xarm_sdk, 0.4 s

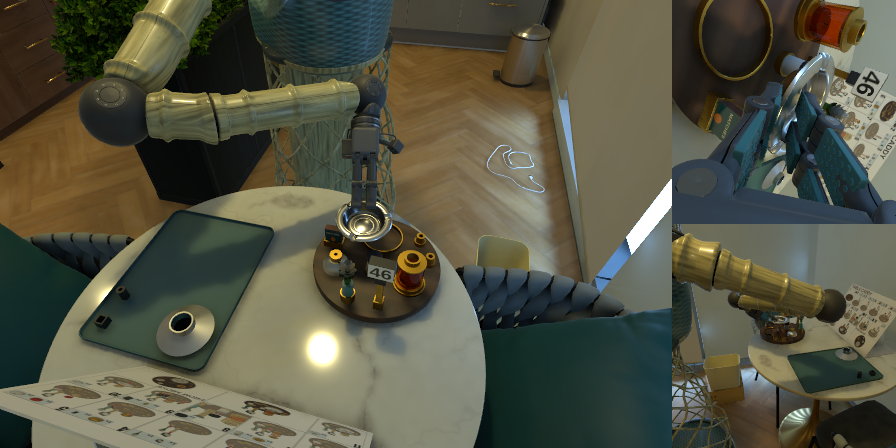R 594 -54 871, 76 -22 -62, 60 -16 79, 16. Camera 1170 -229 1431, -68 13 -72, 22 98 -3
arm.set_servo_cartesian([594.1, -54.1, 870.7, 128.2, 0.3, 74.2])
arm.set_gripper_position(121)

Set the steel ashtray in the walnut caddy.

arm.set_servo_cartesian([578.2, -5.8, 831.8, 128.9, 0.2, 74.4])
arm.set_gripper_position(63)
